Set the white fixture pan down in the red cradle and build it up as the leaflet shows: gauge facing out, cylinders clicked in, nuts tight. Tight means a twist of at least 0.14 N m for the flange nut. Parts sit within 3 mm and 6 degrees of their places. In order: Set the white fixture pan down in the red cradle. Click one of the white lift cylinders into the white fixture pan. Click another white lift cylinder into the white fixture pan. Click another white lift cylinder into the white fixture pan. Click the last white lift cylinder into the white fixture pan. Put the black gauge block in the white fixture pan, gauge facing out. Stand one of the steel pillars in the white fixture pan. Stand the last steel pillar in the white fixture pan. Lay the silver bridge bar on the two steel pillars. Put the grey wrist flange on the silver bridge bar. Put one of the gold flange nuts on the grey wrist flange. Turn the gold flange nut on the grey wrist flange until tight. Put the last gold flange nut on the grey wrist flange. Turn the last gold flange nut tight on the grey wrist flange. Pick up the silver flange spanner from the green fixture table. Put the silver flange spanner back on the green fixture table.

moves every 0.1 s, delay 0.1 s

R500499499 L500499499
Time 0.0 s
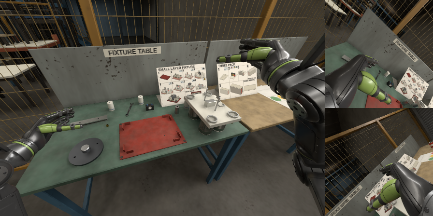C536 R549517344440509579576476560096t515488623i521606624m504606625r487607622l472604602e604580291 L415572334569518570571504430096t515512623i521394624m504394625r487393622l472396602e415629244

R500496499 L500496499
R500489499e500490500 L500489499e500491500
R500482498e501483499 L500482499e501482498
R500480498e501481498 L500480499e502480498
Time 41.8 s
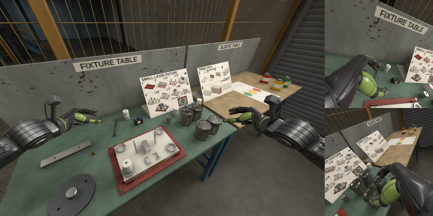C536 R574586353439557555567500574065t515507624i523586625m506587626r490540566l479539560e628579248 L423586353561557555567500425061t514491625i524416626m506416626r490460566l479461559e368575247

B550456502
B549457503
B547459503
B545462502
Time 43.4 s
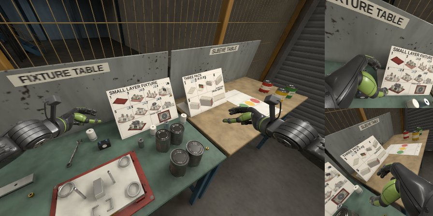C536 R573586353439557555567500574065t515507624i523586625m506587626r490540566l479539560e628579248 L423586353561557555567500425061t514491625i524416626m506416626r490460566l479461559e368575247

hold
hold
R494505507500499500500
R488512518500498500500
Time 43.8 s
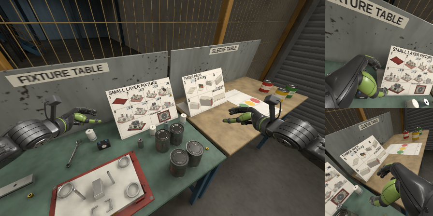C536 R573586353439557555567500574065t515507624i523586625m506587626r490540566l479539560e628579247 L423586353561557555567500425061t514491625i524416626m506416626r490460566l479461559e367575247

R482518527501497501500
R477523532501496501500
R475525535501495501500
R475524534501496501500
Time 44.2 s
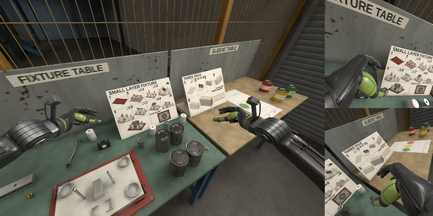C536 R566594364436556552563500577065t515507624i523586625m506587626r490540566l479539560e620592258 L423586353561557555567500425061t514491625i524416626m506416626r490460566l479461559e367575247

R476524533501496501500
R476524534501496501500
R477525534501496501500
R476525534501496500500
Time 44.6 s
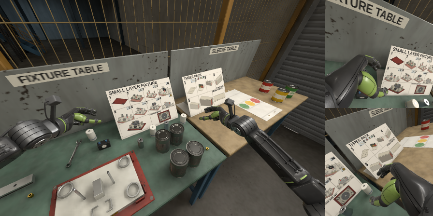C536 R554605380432555548557500582065t515507624i523586625m506587626r490540566l479539560e607601271 L423586353561557555567500425061t514491625i524416626m506416626r490460566l479461559e368575246

R477525535501496500500
R478523533501496501500e473499527
R482519526500497501500
R489512518
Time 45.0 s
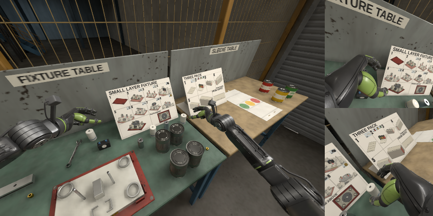C536 R543616395428554543551500586065t515507624i523586625m506587626r490540566l479539560e595603283 L423586353561557555567500425061t514491625i524416626m506416626r490460566l479461559e368575246

R495506509501500500500
hold
hold
hold
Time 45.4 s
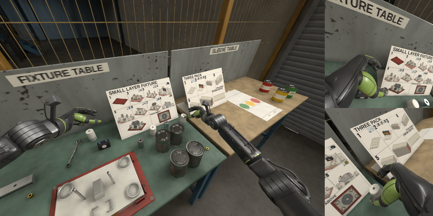C537 R540620400427554543550499587065t515507624i523586625m506587626r490540566l479539560e590603287 L423586353561557555567500425061t514491625i524416626m506416626r490460566l479461559e368575246

hold
hold
R502499499
R502499499
hold
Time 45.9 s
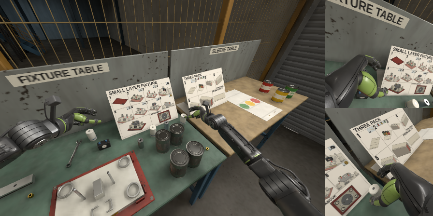C537 R540620400427554543550499586065t515507624i523586625m506587626r490540566l479539560e590603287 L423586353561557555567500425061t514491625i524416626m506416626r490460566l479461559e368575246

hold
R495507501
R490516504499499501500
R489520505
R490517504
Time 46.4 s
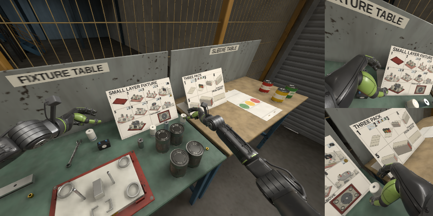C536 R538624401427553542550500587065t515507624i523586625m506587626r490540566l479539560e588604288 L423586353561557555567500425061t514491625i524416626m506416626r490460566l479461559e368575246

R492517503
R494514502
R497507501
hold
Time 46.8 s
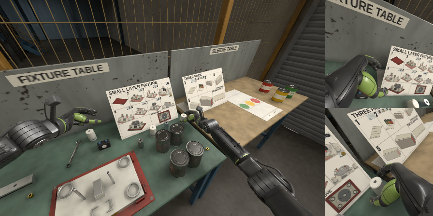C537 R534631403426553542549501587065t515507624i523586625m506587626r490540566l479539560e583605289 L423586353561557555567500425061t514491625i524416626m506416626r490460566l479461559e368575246

hold
Rt500505500i500495500m500495500
R501499499
Rt500505500i500495500m500495500
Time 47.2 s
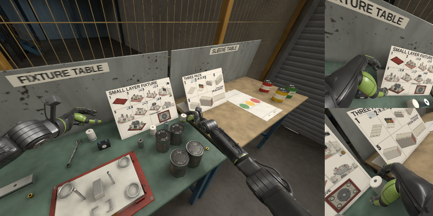C536 R534632403426553542550500587060t515509624i523584625m506584626r490540566l479539560e582605289 L423586353561557555567500425061t514491625i524416626m506416626r490460566l479461559e368575246

Rt500505500i500495500m500495500
Ri500495500m500495499
Rt500504500i500495500m500494499
Rt500504500i500495500m500495500
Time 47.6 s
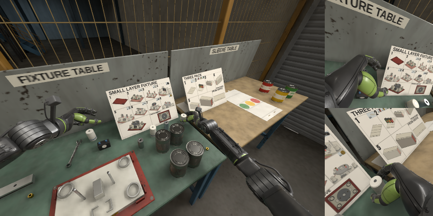C537 R534632403426553542550500587048t515515624i523578625m506578625r490540566l479539560e582605289 L423586353561557555567500425061t514491625i524416626m506416626r490460566l479461559e368575246

Rt500504500i500495500m500496500
Rt500504500i500495500m500501500
Rt500504500i500495500m500501500
Rt500504500i501500500
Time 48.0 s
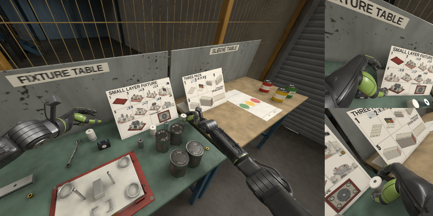C537 R534632403426553542550500587039t515519624i523572625m506575625r490540566l479539560e582605289 L423586353561557555567500425061t514491625i524416626m506416626r490460566l479461559e368575246

Rt500504500i500501500
Ri500497500m500498500
Rt501509499i499492499m500495499r500500498l500501498
Rt501515497i499489498m500492498r500500497l501500497
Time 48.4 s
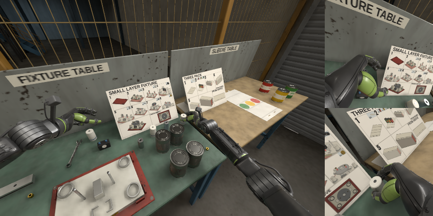C536 R534632403426553542550500587037t515522624i524572626m506575625r490540566l479539560e582605289 L423586353561557555567500425061t514491625i524416626m506416626r490460566l479461559e368575246

Rt501517496i499489497m500492498l501500497
Rt501518495i499487497m500491498r500500497l501500497
Rr500500497
R501497499t502518495l500500498
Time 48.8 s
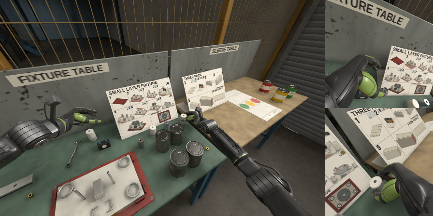C537 R534632403426553542550501587033t515523624i524570625m507572625r490540562l480539556e582605289 L423586353561557555567500425061t514491625i524416626m506416626r490460566l479461559e368575246

R501491499r500500497l500500498
R501484499
R501477499t502519496r500501497l500501498
R501473499
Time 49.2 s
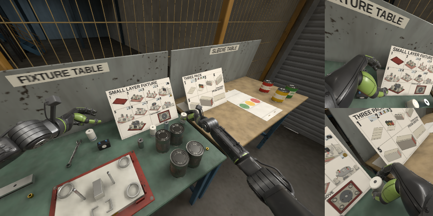C537 R534628403426553542550501587033t515522624i524569625m507572625r491540559l479539554e583605289 L423586353561557555567500425061t514491625i524416626m506416626r490460566l479461559e368575246

R501474499
R500480499t503519495r499501498l500501499e505493504
R500488499
hold
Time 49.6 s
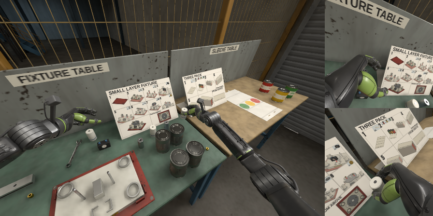C537 R534618403427553542550500587033t514522624i524569625m507572625r490541557l479541552e585602291 L423586353561557555567500425061t514491625i524416626m506416626r490460566l479461559e368575246

R501498499t504519495i498489497r500502499l500501499
hold
R501496498
R499485496500498500500
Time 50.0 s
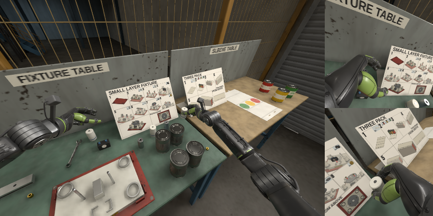C537 R534618403426553542550501587033t515522624i524570625m507572625r490543556l478542551e585602291 L423586353561557555567500425061t514491625i524416626m506416626r490460566l479461559e368575246

R497472493500495500500
R494461488500493500500
R491457481500491500500
R485459474500490500500
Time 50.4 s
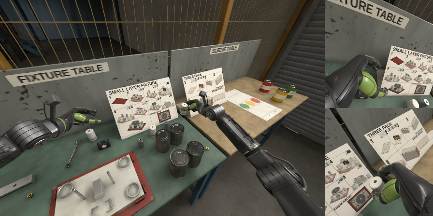C537 R531605399423554536543501590033t516522624i524570625m507572625r490543556l478542551e589598291 L423586353561557555567500425061t514491625i524416626m506416626r490460566l479461559e368575246

R481466467500489500500e514489498
R477476462500489500500e513493495
R475485458500489500500
R473493456500490500500
